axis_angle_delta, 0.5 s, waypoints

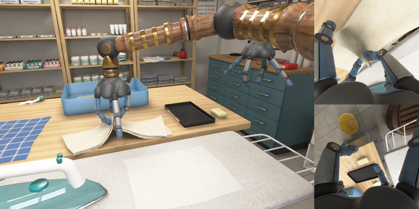R 677 -82 183, 0 0 -100, -34 94 0, 75, tips 0 -47 179, 146 0 157, 0 47 179, -146 0 157. L 715 543 74, 0 0 -100, -2 -100 0, 6, tips 0 4 175, 116 0 177, 0 -22 177, -116 0 177. Camera -67 622 424, 89 -29 -35, -32 -95 -2

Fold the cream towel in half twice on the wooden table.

right position: 0.0 0.0 0.0; gripper: 7.5; thumb: 0.0 0.0 0.0; index: 0.0 0.0 0.1; middle: 0.0 0.0 0.0; ring: 0.0 0.0 0.0
left position: 0.4 0.4 8.8; rotation: 0.76 0.63 0.17 0.5; gripper: 0.0; thumb: 0.0 -1.6 -1.1; index: 0.0 0.0 0.0; middle: 0.0 2.7 -1.6; ring: 0.0 0.0 0.0
